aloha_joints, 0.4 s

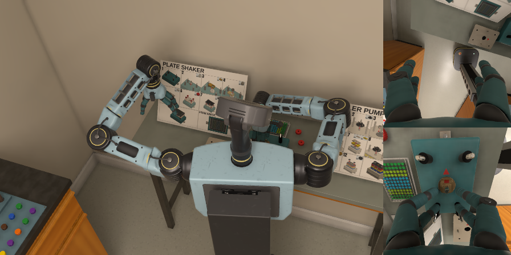R joints 86 24 -100 95 -94 79 88, 452 -46 88, 0 0 -100, -96 28 0, 30, tips 19 -23 131, 19 23 131, -19 23 131, -19 -23 131. L joints 110 77 -79 113 -73 116 -50, 379 347 345, 0 0 -100, 0 -100 0, 112, tips 19 66 131, 19 -66 131, -19 -66 131, -19 66 131. Torso joints 780. Base. Camera -830 -96 1638, 64 17 -75, 12 -98 -12
[1.918, 1.352, -1.386, 1.968, -1.277, 2.017, -0.880, 1.00, 0.019, 0.066, 0.131, 0.019, -0.066, 0.131, -0.019, -0.066, 0.131, -0.019, 0.066, 0.131, 1.504, 0.416, -1.748, 1.659, -1.649, 1.375, 1.542, 0.27, 0.019, -0.023, 0.131, 0.019, 0.023, 0.131, -0.019, 0.023, 0.131, -0.019, -0.023, 0.131, 0.780, 0.000, 0.000, 0.000]

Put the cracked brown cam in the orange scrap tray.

[1.918, 1.352, -1.386, 1.969, -1.277, 2.017, -0.880, 1.00, 0.019, 0.066, 0.131, 0.019, -0.066, 0.131, -0.019, -0.066, 0.131, -0.019, 0.066, 0.131, 1.476, 0.407, -1.765, 1.641, -1.676, 1.347, 1.542, 0.26, 0.019, -0.022, 0.132, 0.019, 0.022, 0.131, -0.019, 0.022, 0.132, -0.019, -0.023, 0.131, 0.780, 0.000, 0.000, 0.000]
